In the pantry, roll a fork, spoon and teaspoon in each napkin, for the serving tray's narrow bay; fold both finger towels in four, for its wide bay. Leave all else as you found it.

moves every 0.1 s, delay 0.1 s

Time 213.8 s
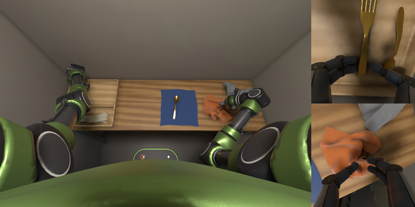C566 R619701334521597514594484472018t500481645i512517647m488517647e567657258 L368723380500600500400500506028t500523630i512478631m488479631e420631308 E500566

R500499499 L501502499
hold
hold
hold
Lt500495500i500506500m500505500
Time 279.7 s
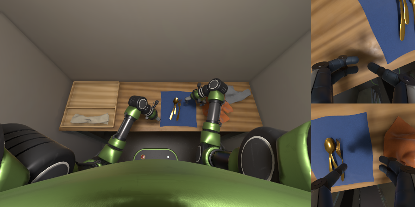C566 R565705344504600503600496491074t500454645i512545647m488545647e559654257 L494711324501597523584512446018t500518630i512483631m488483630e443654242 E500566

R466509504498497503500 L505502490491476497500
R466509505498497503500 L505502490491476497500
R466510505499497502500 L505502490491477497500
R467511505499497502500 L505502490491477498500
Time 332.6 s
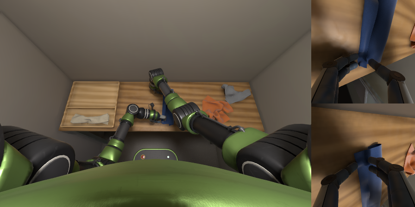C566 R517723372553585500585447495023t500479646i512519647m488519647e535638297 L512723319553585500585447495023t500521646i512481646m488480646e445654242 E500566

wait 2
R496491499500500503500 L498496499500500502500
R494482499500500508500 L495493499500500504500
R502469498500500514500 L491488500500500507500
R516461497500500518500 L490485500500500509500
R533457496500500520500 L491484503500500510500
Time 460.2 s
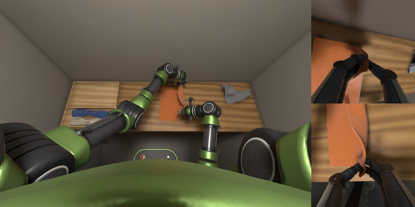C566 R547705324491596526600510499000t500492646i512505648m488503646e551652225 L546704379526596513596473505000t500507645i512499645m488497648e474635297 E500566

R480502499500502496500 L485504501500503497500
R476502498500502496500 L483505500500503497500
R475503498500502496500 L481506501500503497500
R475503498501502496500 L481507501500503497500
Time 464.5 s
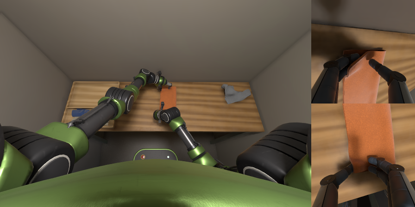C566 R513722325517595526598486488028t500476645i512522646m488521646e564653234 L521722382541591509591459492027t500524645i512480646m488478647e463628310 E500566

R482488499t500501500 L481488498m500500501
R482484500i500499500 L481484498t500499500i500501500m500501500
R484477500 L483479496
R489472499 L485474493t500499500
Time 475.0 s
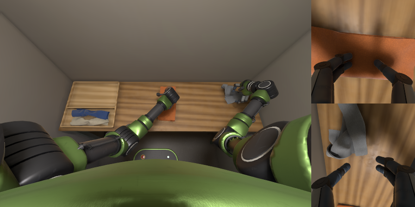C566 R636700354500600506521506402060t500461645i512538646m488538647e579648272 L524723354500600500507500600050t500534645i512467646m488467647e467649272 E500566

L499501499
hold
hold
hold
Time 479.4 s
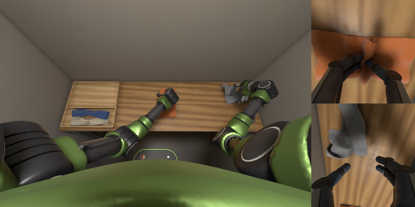C566 R636700354500600506521506402060t500461645i512538646m488538647e579648272 L524724354501600500508500600004t500512644i512493644m488491645e467649272 E500566

L499497500
L499495500
L499492499
L499490499
L499487499
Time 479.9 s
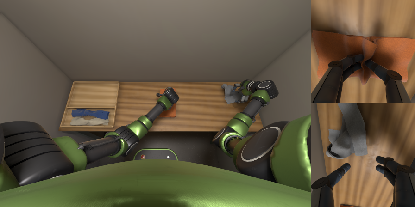C566 R636700354500600506521506402060t500461645i512538646m488538647e579648272 L523723354500600500508500600003t500512644i512493644m488491645e466649272 E500566

L499484499
L499480499
L499477500
L499474500
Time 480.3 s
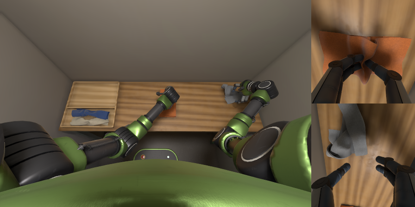C566 R636700354500600506521506402060t500461645i512538646m488538647e579648272 L523719354500600501508499600003t500512644i512493644m488492645e466649271 E500566

L499471499
L500469498
L499467498
L499466498500499501500
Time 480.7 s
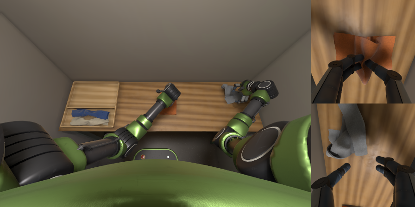C566 R636700354500600506521506402060t500461645i512538646m488538647e579648272 L523711354501600501508499600003t500512644i512493644m488492645e465649270 E500566

L497464499500498501500
L496464499500497500500
L495464500500496500500
L495466500500496500500
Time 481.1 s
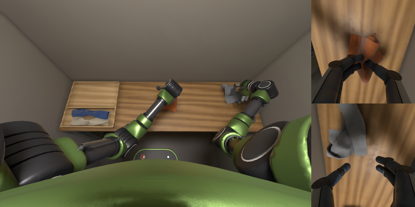C566 R636700354500600506521506402060t500461645i512538646m488538647e579648272 L523700354500600501506499600003t500512644i512493644m488492645e465649270 E500566

L495467501500496500500
L495471500
L496476500499497500500
L497484499
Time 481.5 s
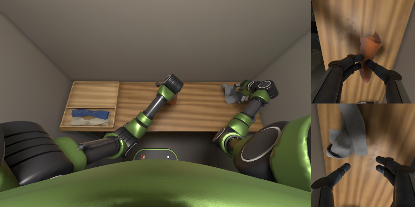C566 R636700354500600506521506402060t500461645i512538646m488538647e579648272 L522690354500600501502499600003t500512644i512493644m488492645e466649271 E500566

hold
L498496499
hold
hold
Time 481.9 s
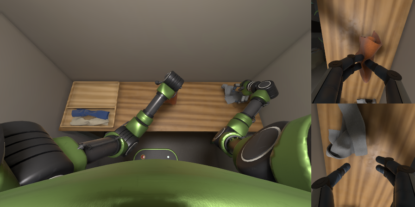C566 R636700354500600506521506402060t500461645i512538646m488538647e579648272 L521686354500600500500500600003t500512644i512493644m488492645e466649272 E500566

hold
hold
hold
hold
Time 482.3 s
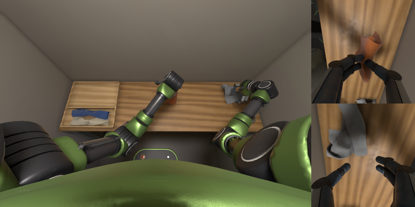C566 R636700354500600506521506402060t500461645i512538646m488538647e579648272 L521686354500600500500500600003t500512644i512493644m488492645e466649272 E500566

hold
hold
hold
hold
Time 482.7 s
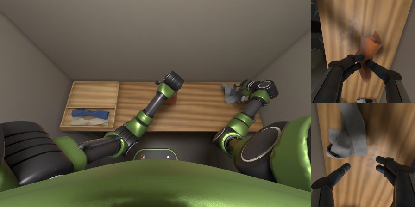C566 R636700354500600506521506402060t500461645i512538646m488538647e579648272 L521686354500600500500500600003t500512644i512493644m488492645e466649272 E500566

L494498500501497500500
L488497502502494500500
L478495503503490500500
L471493504504487500500
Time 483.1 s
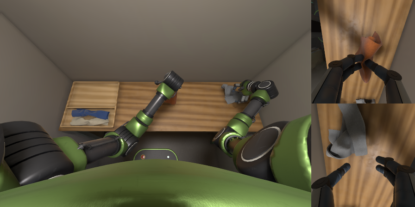C566 R636700354500600506521506402060t500461645i512538646m488538647e579648272 L520686354500600501498499600003t500512644i512493644m488492645e466649272 E500566

L466492504504484500500
L464492504504483500500
L464492504504483500500
L465492505504483501500
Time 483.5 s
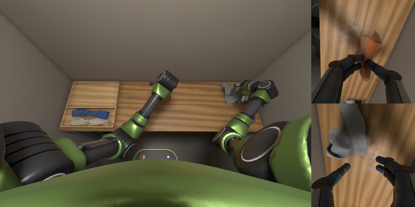C566 R636700354500600506521506402060t500461645i512538646m488538647e579648272 L511684356500600505483495598002t500512644i512494644m488492645e463650270 E500566

L464493505504483501500
L464492505504482501500
L463492504504482501500
L462492504505482501500i500515493
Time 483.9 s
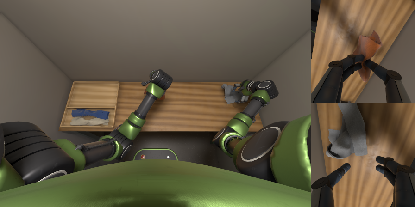C566 R636700354500600506521506402060t500461645i512538646m488538647e579648272 L500681358498600509465491593002t500512644i512494644m488492645e460651268 E500566

L460493504504483501500
L457493504504483501500
L454493505503483501500
L451495504503482501500
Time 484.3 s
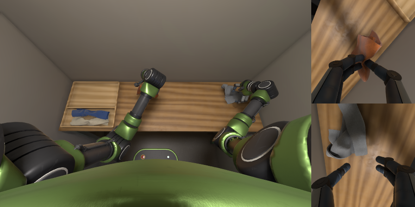C566 R636700354500600506521506402060t500461645i512538646m488538647e579648272 L488679360496599513449487585001t500512644i512494643m488492645e457652267 E500566

L450495503502483501500
L448496502502483502500
L448497502501484502500
L448498503501484502500
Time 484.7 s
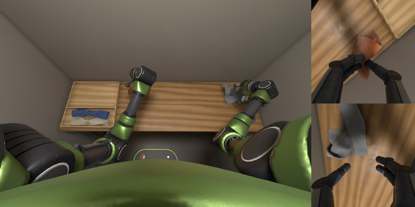C566 R636700354500600506521506402060t500461645i512538646m488538647e579648272 L473678361492599514434484573001t500512644i512495643m488492645e454652266 E500566

L447499504501484502500
L447499505501484502500
L447499505501485502500
L448498505501485502500
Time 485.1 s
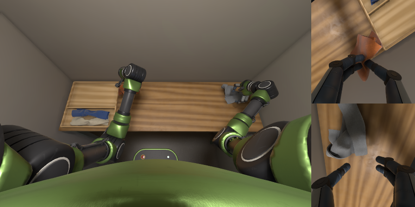C566 R636700354500600506521506402060t500461645i512538646m488538647e580648272 L456677363488598513423483561001t500512644i512495643m488492645e452652266 E500566

L448497504501485502500
L447497504501485502500
L447498504501485502500
L447499504501485502500
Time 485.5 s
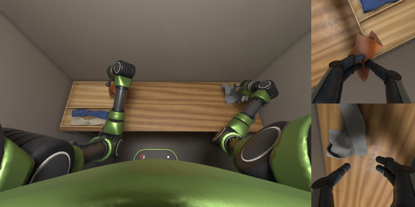C566 R636700354500600506521506402060t500461645i512538646m488538647e580648272 L440677364484598512414481548001t500511644i512495643m488492645e449652268 E500566

L447500504501485502500
L448500503501486502500
L448501503501487503500
L448501502501488503500
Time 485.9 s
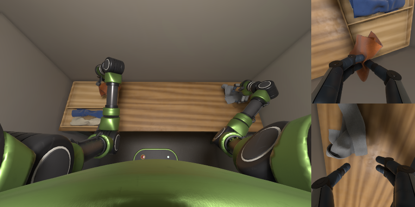C566 R636700354500600506521506402060t500461645i512538646m488538647e580648272 L424677366481598510408479534001t500511644i512495643m488492645e447651272 E500566

L448502501501489504500
L448502501501490504500
L448504500500492504500
L448504500500492504500
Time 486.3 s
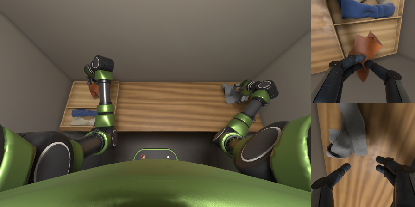C566 R636700354500600506521506402060t500461645i512538646m488538647e580648272 L408677367477597508406475522001t500511644i512495643m488492645e444650275 E500566

L448504500500493504500
L449505500500493505500
L448506500500493505500
L448505500500493505500
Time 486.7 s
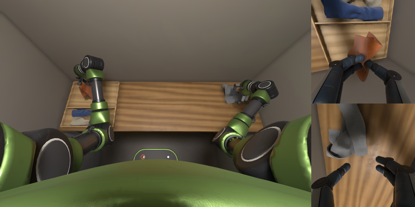C566 R636700354500600506521506402060t500461645i512538646m488538647e580648272 L391679367472596506405472515001t500511644i512495643m488492645e440649278 E500566

L448505500501493505500
L449505500501493505500
L449505501500493504500
L450504502500493504500
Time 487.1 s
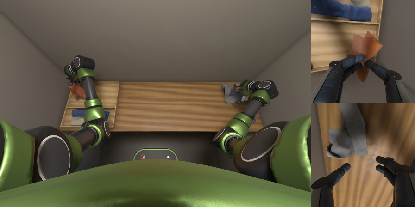C566 R636700354500600506521506402060t500461645i512538646m488538647e580648272 L375681367467594503406467508001t500511644i512495643m488492645e435647282 E500566

L456503501500494504500
L464502501
L477501500500497502500
hold
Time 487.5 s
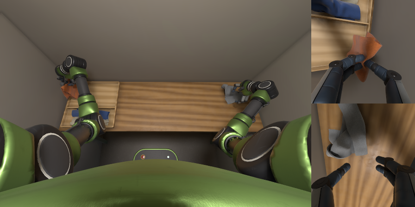C566 R636700354500600506521506402060t500461645i512538646m488538647e580648272 L361683368464593501407464502001t500511644i512495643m488492645e430644287 E500566

hold
hold
hold
hold
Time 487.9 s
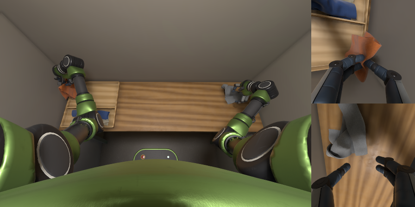C566 R636700354500600506521506402060t500461645i512538646m488538647e580648272 L358683368463593500407463501001t500511644i512495643m488492645e429643289 E500566

hold
L500500499
L501500499
hold
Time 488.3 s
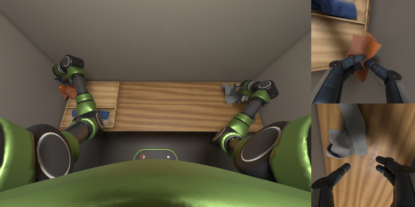C566 R636700354500600506521506402060t500461645i512538646m488538647e580648272 L358683368463593500407463501001t500511644i512495643m488492645e429643289 E500566

hold
hold
hold
hold
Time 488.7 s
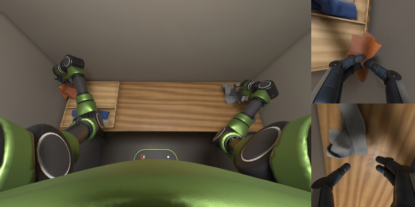C566 R636700354500600506521506402060t500461645i512538646m488538647e580648272 L358683368463593500407463501001t500511644i512495643m488492645e429643288 E500566

hold
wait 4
L498502499501500501500
L497505499
L495511499
